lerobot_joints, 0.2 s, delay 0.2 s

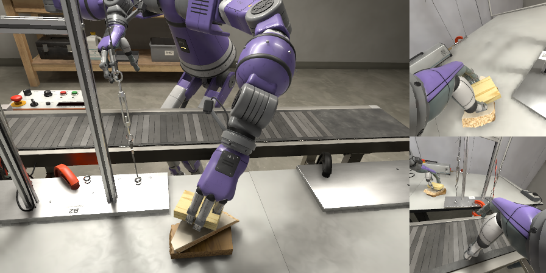R joints 122 23 -86 128 -131 75 -78, 429 109 162, -5 38 -92, 97 24 5, 96, tips 15 -10 124, 24 103 125, 7 103 126, -10 40 66. L joints -43 118 45 52 136 -31 -9, 617 552 58, 8 -20 -98, -95 -32 -1, 51, tips 15 -14 124, 23 -80 125, 6 -80 125, -10 -43 56. Torso joints 314. Camera 910 754 472, -68 -47 -57, -60 79 6
{"right_j1.pos": 121.7, "right_j2.pos": 23.1, "right_j3.pos": -86.2, "right_j4.pos": 127.5, "right_j5.pos": -131.0, "right_j6.pos": 75.5, "right_j7.pos": -78.0, "right_grip.pos": 100, "right_thumb_x.pos": 15.3, "right_thumb_y.pos": -9.9, "right_thumb_z.pos": 123.7, "right_index_x.pos": 23.6, "right_index_y.pos": 102.7, "right_index_z.pos": 125.3, "right_middle_x.pos": 6.7, "right_middle_y.pos": 103.1, "right_middle_z.pos": 125.7, "right_ring_x.pos": -10.1, "right_ring_y.pos": 40.0, "right_ring_z.pos": 65.9, "left_j1.pos": -43.3, "left_j2.pos": 117.5, "left_j3.pos": 44.6, "left_j4.pos": 51.6, "left_j5.pos": 136.5, "left_j6.pos": -31.4, "left_j7.pos": -8.9, "left_grip.pos": 54, "left_thumb_x.pos": 14.9, "left_thumb_y.pos": -13.7, "left_thumb_z.pos": 124.3, "left_index_x.pos": 22.9, "left_index_y.pos": -80.2, "left_index_z.pos": 125.2, "left_middle_x.pos": 5.6, "left_middle_y.pos": -80.0, "left_middle_z.pos": 124.8, "left_ring_x.pos": -10.0, "left_ring_y.pos": -43.1, "left_ring_z.pos": 56.0, "t1.pos": 313.9}

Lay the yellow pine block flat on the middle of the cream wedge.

{"right_j1.pos": 121.7, "right_j2.pos": 23.1, "right_j3.pos": -86.2, "right_j4.pos": 127.5, "right_j5.pos": -131.0, "right_j6.pos": 75.4, "right_j7.pos": -78.0, "right_grip.pos": 100, "right_thumb_x.pos": 15.3, "right_thumb_y.pos": -10.0, "right_thumb_z.pos": 124.1, "right_index_x.pos": 23.3, "right_index_y.pos": 102.3, "right_index_z.pos": 125.6, "right_middle_x.pos": 6.7, "right_middle_y.pos": 103.7, "right_middle_z.pos": 125.6, "right_ring_x.pos": -10.1, "right_ring_y.pos": 40.0, "right_ring_z.pos": 66.0, "left_j1.pos": -45.9, "left_j2.pos": 118.4, "left_j3.pos": 45.9, "left_j4.pos": 49.5, "left_j5.pos": 137.9, "left_j6.pos": -30.7, "left_j7.pos": -10.4, "left_grip.pos": 38, "left_thumb_x.pos": 18.2, "left_thumb_y.pos": -57.6, "left_thumb_z.pos": 109.4, "left_index_x.pos": 21.4, "left_index_y.pos": -56.7, "left_index_z.pos": 120.3, "left_middle_x.pos": 5.3, "left_middle_y.pos": -56.7, "left_middle_z.pos": 117.8, "left_ring_x.pos": -10.0, "left_ring_y.pos": -43.3, "left_ring_z.pos": 56.0, "t1.pos": 314.0}
